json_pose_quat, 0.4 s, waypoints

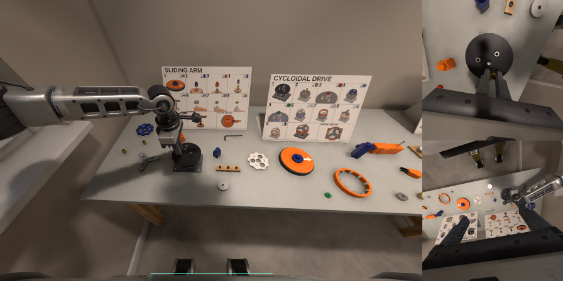R 341 -17 613, 0 0 -100, 0 100 0, 110. L 440 121 115, -1 -5 -100, -100 5 0, 14. Base. Head 0 49. Camera 118 0 529, 66 0 -75, 0 -100 0
{"right": {"position": [0.341, -0.017, 0.613], "rotation": [0.000, 0.000, 1.000, 0.001], "gripper": 0.110}, "left": {"position": [0.440, 0.121, 0.115], "rotation": [0.021, 0.690, -0.723, 0.018], "gripper": 0.014}, "base": [0.000, 0.000, 0.000], "head": [0.001, 0.849]}

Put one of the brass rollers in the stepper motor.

{"left": {"position": [0.440, 0.121, 0.099], "rotation": [0.021, 0.693, -0.720, 0.024], "gripper": 0.000}}
